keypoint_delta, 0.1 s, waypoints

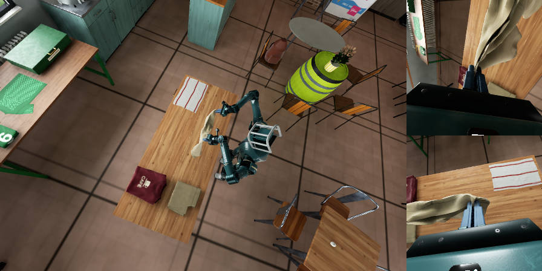R 339 1390 770, -59 77 24, 31 -5 95, 3. L 219 1390 479, -57 79 23, 73 61 -29, 4. Base. Camera 2724, 14 93 35, 99 -15 0

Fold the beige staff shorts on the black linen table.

R500500500502499504499499495 L500500499504502499497497502 B500500500
